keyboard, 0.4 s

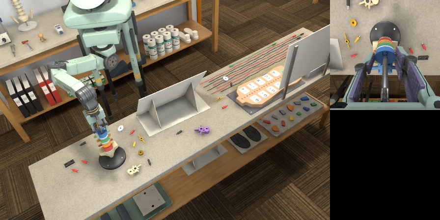R -431 1043 916, 1 100 0, -85 0 -52, 43. Base. Camera 2039, -8 71 70, 99 11 0

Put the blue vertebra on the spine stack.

> f2 z14
